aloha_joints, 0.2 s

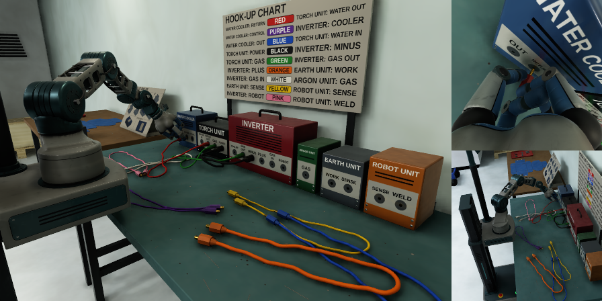R joints -82 41 62 67 32 19 119, 647 426 59, 65 -10 -75, -14 -99 1, 12, tips 0 -12 157, -11 0 128, 0 19 158, 24 0 97. Torso joints 594. Base. Camera -110 -747 391, 64 72 -28, 74 -67 -2
[-1.435, 0.723, 1.076, 1.167, 0.558, 0.323, 2.085, 0.07, 0.000, -0.012, 0.157, -0.011, 0.000, 0.128, 0.000, 0.019, 0.158, 0.024, 0.000, 0.097, 0.594, 0.000, 0.000, 0.000]

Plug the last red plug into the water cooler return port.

[-1.433, 0.719, 1.079, 1.162, 0.560, 0.326, 2.085, 0.00, 0.000, -0.002, 0.153, -0.012, 0.000, 0.127, 0.000, 0.007, 0.153, 0.023, 0.000, 0.099, 0.594, 0.000, 0.000, 0.000]
